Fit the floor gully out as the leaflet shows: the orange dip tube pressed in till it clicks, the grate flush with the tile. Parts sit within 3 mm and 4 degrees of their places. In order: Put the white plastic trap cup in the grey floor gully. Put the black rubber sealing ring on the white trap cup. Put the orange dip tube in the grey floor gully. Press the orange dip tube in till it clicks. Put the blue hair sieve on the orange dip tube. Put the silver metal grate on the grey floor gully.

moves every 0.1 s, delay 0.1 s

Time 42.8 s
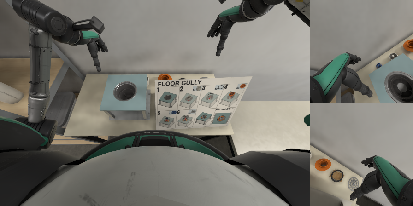C563 R556564348499600499498501600096t515488623i521606624m504606625r487607622l472604602e616540267 L439576338500600500501500400096t515512623i521394624m504394625r487393622l472396602e403580260 E500562

R500516499e501521503 L500516500e499521507
R500508500e500515503 L500509499e499514506
hold
hold
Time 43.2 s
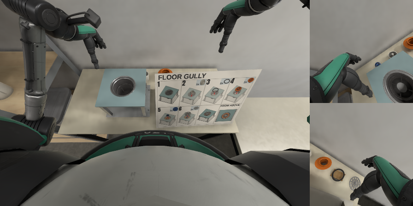C564 R556561346499600499498501600096t515488623i521606624m504606625r487607622l472604602e617539267 L439572336500600500501500400096t515512623i521394624m504394625r487393622l472396602e402580260 E500562

L500499499
hold
hold
R500501500
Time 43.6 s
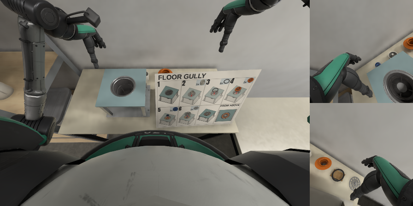C564 R556561346499600500498500600096t515488623i521606624m504606625r487607622l472604602e617540267 L439572336500600500501500400096t515512623i521394624m504394625r487393622l472396602e402580261 E500562

Lr500504501
Li501500500m501500500r500524499l501512505
Li502500500m502500500r501558481l504543504
Li502500500r502560455l507563481
